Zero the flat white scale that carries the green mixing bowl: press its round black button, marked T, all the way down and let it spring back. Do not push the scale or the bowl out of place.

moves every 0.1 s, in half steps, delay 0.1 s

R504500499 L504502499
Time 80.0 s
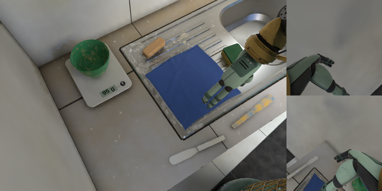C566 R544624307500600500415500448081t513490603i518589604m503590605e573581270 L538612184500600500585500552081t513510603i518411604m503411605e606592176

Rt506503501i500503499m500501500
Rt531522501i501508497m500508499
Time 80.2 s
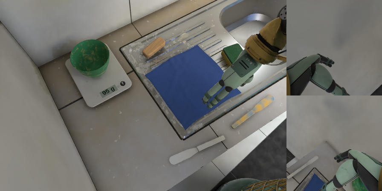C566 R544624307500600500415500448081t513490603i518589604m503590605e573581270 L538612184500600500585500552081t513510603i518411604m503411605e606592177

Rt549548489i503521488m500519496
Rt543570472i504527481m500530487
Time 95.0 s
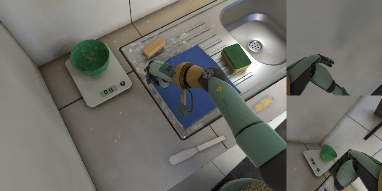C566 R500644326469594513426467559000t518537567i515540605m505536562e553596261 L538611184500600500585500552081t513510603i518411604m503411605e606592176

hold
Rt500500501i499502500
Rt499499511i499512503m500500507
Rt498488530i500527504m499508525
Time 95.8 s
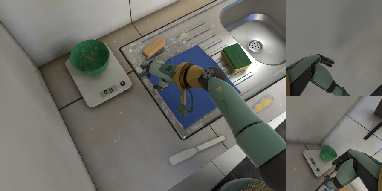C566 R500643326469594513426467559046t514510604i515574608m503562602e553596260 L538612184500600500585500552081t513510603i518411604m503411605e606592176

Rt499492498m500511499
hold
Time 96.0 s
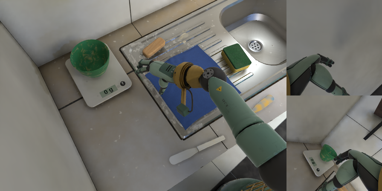C566 R500643326469594513426467559078t513494604i517587605m503582606e554596260 L538612184500600500585500552081t513510603i518411604m503411605e606592176

hold
hold
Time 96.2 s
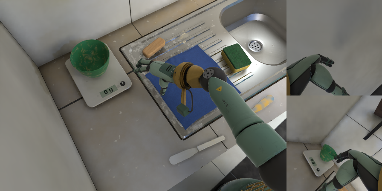C566 R500643326469594513426467559081t513490603i518589604m503588605e554596260 L538612184500600500585500552081t513510603i518411604m503411605e606592176

hold
hold
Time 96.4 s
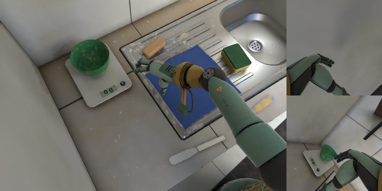C566 R500643326469594513426467559081t512489603i518589604m503589605e553596260 L538612184500600500585500552081t513510603i518411604m503411605e606592176

hold
hold
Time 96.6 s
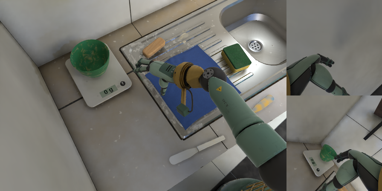C566 R500643326469594513426467559081t512489603i518589604m503589605e553596260 L538612184500600500585500552081t513510603i518411604m503411605e606592176

hold
hold
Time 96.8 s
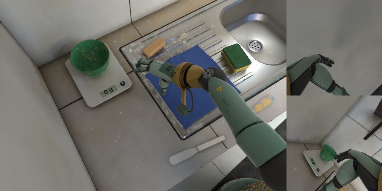C566 R500643326469594513426467559081t512489603i518589604m503589605e553596260 L538612184500600500585500552081t513510603i518411604m503411605e606592176

hold
hold
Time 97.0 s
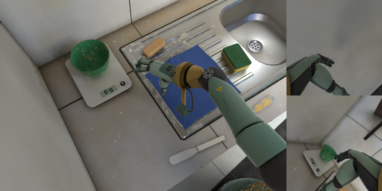C566 R500643326469594513426467559081t512489603i518589604m503589605e554596260 L538612184500600500585500552081t513510603i518411604m503411605e606592176

done
